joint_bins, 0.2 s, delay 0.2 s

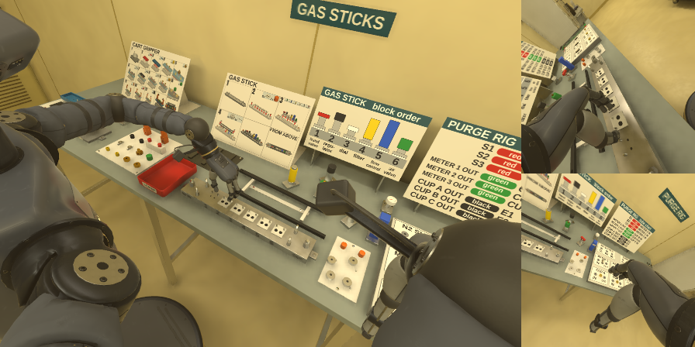R joints 50 122 -26 110 117 -71 4, 351 -493 1207, 0 0 -100, 100 0 0, 96, tips 15 -12 123, 21 106 124, 4 106 125, -13 107 122, -28 104 102. L joints 73 35 -81 108 79 -56 -5, 470 7 914, 0 0 -100, -26 97 0, 44, tips 15 -17 124, 24 -76 126, 6 -76 125, -10 -41 60, -22 -40 55. Torso joints 677. Base. Camera 117 -455 1520, 56 49 -66, 71 -70 8

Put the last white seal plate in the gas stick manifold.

129 128 127 128 128 128 128 255 128 128 128 128 128 128 128 128 128 128 128 128 128 128 128 124 143 134 117 146 126 96 121 128 128 128 128 128 128 128 128 128 128 128 129 128 128 129 128 128 128 128
